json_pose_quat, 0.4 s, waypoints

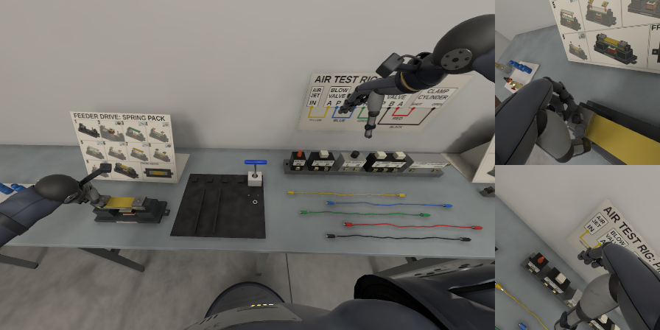R 467 -380 358, 0 0 -100, 100 0 0, 96, tips 15 -12 123, 21 106 124, 4 106 125, -13 107 122, -28 104 102. L 518 455 87, 1 -1 -100, -76 -64 0, 13, tips 18 -27 106, 17 -67 108, 6 -44 74, -10 -40 66, -22 -40 59. Base. Camera 127 -14 620, 65 -12 -75, -18 -98 0
{"right": {"position": [0.467, -0.380, 0.358], "rotation": [0.000, -0.707, -0.707, 0.001], "gripper": 0.096, "thumb": [0.015, -0.012, 0.123], "index": [0.021, 0.106, 0.124], "middle": [0.004, 0.106, 0.125], "ring": [-0.013, 0.107, 0.122], "little": [-0.028, 0.104, 0.102]}, "left": {"position": [0.518, 0.455, 0.087], "rotation": [0.002, 0.907, -0.422, 0.005], "gripper": 0.013, "thumb": [0.018, -0.027, 0.106], "index": [0.017, -0.067, 0.108], "middle": [0.006, -0.044, 0.074], "ring": [-0.010, -0.040, 0.066], "little": [-0.022, -0.040, 0.059]}, "base": [0.000, 0.000, 0.000]}

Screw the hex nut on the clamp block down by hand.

{"right": {"position": [0.467, -0.380, 0.357]}, "left": {"rotation": [-0.003, 0.966, -0.257, 0.003], "gripper": 0.005, "thumb": [0.017, -0.030, 0.106], "index": [0.018, -0.058, 0.108], "little": [-0.021, -0.040, 0.058]}, "base": [0.000, 0.000, -0.001]}
